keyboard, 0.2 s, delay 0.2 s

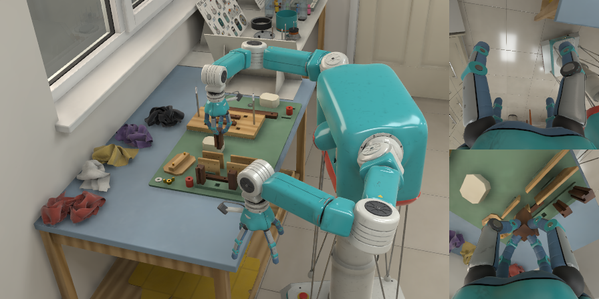R -82 1030 1616, 0 100 0, -32 0 -95, 16, tips 0 -16 122, 16 0 122, 0 13 121, -13 0 121. L 29 1004 1024, 0 100 0, -54 0 84, 126, tips 0 73 123, 73 0 123, 0 -73 123, -73 0 123. Base. Camera 1224, -3 57 82, 100 6 0

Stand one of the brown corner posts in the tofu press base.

R> d3 f1 w34 x15 ring -1 0 0
